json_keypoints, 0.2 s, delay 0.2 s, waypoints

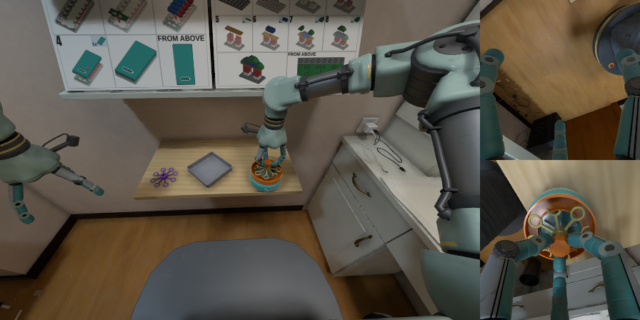R 513 -123 109, -1 -1 -100, 59 -80 0, 25, tips 0 -20 147, 17 10 147, -19 10 147. L 378 452 150, 0 0 -100, 0 -100 0, 142, tips 0 82 147, 71 -41 147, -71 -41 147. Base. Head -3 44. Camera 107 -2 515, 72 -4 -70, -5 -100 0
{"right": {"points": [514.4, -122.4, 229.2, 499.7, -104.9, 109.2, 526.7, -141.4, 109.2], "thumb": [0.0, -20.2, 146.9], "index": [17.4, 10.1, 147.0], "middle": [-19.3, 10.3, 147.3]}, "left": {"points": [377.8, 452.0, 269.9, 377.5, 370.7, 150.1, 377.5, 532.8, 149.8], "thumb": [0.0, 82.0, 146.6], "index": [71.1, -41.1, 146.5], "middle": [-71.1, -41.0, 146.5]}, "base": [0.0, 0.0, 0.000], "head": [-0.049, 0.769]}

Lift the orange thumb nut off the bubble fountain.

{"right": {"points": [514.8, -122.1, 227.7, 501.7, -114.7, 107.7, 526.0, -131.9, 107.7], "thumb": [0.0, -13.4, 142.3], "index": [6.0, 3.2, 140.0], "middle": [-7.3, 4.4, 140.1]}, "left": {"points": [378.0, 451.4, 270.0, 377.9, 370.2, 150.0, 377.9, 532.3, 149.9]}, "base": [0.3, -0.3, 0.001]}
